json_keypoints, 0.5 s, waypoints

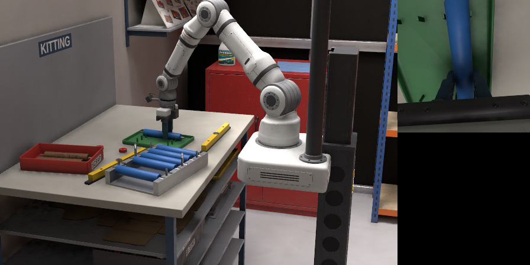R 551 -209 25, 1 0 -100, -14 -99 0, 31. Base. Camera -233 2004 780, 27 -91 -30, -96 -28 0
{"arm": {"points": [550.0, -208.9, 144.6, 554.4, -183.7, 24.7, 547.5, -233.9, 24.6]}, "base": [0.0, 0.0, 0.000]}

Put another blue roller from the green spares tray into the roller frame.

{"arm": {"points": [546.8, -193.5, 250.9, 550.4, -174.8, 130.9, 545.3, -212.1, 130.8]}, "base": [0.1, 0.0, 0.000]}
